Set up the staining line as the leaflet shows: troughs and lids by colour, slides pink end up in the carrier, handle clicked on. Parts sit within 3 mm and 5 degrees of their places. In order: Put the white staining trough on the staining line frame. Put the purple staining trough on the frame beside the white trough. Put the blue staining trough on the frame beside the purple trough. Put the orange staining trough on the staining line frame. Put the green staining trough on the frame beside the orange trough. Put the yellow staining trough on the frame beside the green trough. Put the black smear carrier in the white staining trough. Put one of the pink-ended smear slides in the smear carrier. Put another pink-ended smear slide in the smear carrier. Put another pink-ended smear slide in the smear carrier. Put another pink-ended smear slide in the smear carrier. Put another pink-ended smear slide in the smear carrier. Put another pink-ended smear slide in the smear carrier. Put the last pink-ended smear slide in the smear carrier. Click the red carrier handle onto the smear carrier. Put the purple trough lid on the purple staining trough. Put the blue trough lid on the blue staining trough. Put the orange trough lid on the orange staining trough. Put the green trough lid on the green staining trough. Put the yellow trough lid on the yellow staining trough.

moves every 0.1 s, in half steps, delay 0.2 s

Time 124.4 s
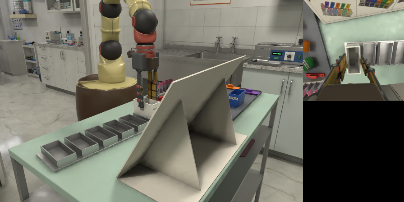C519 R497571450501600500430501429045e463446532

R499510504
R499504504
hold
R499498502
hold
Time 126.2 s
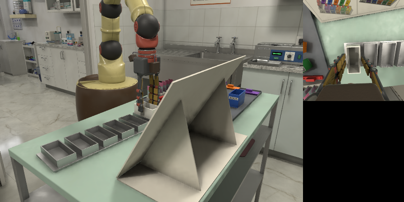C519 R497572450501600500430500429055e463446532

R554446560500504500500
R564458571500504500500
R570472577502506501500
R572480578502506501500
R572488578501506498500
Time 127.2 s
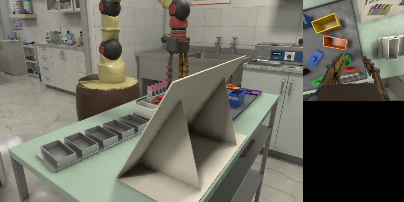C519 R531559486500600500424500435064e469438554

R572498580501506498500
R573496581501506498500
R574496579501506498500
R575498577
R574498579503504499500
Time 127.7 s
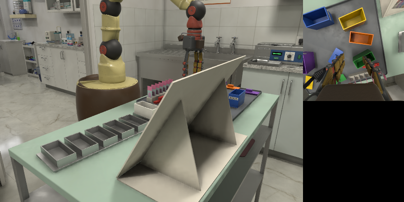C519 R551559508500600499420499440064e476439560

R572498578503506499500
R572496578501506496500
R572498578501506496500
R572500578501506498500
R573504576503504499500
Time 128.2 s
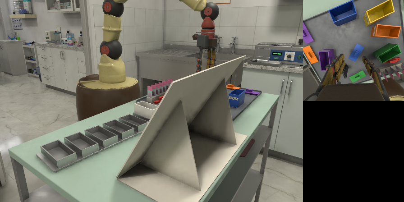C519 R571559529500600499417500444064e485441565

R569508570503504499500
R561512563501504498500
R545516550
R531520536
R515520517
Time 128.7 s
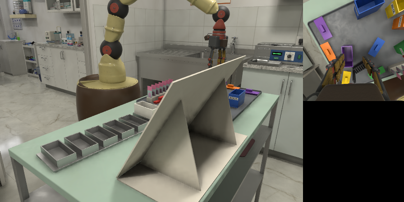C519 R589562547500600499415499447064e497446570

R503516503
R497508497
hold
hold
hold
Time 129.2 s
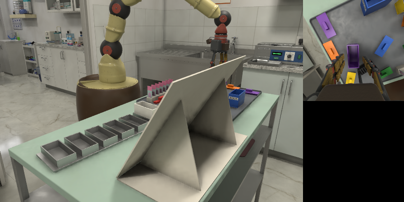C519 R591566550500600500415500447064e499448570

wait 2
R497498497
hold
R497496497
hold
R496496499
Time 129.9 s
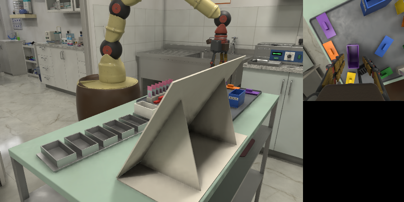C519 R591566549500600500415500447064e499448570

R496498499
R498508499
R500518500501502498500
R500530500
R498534499
R496528500
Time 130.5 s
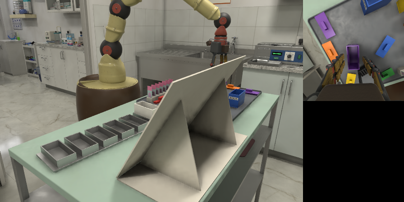C519 R591570549501600500415501447064e501449569

R498514499
R498504499
hold
hold
R496496499500500500473
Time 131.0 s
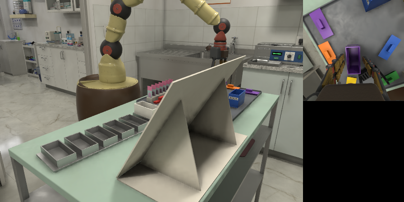C519 R591575549501600500415501447064e503450569

hold
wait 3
R498498499
hold
hold
hold
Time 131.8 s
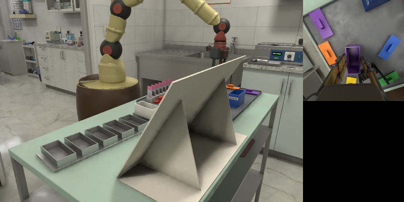C519 R591575549501600500415501447046e503450569

hold
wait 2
R498482499
R498464499
R497436497
R492418493
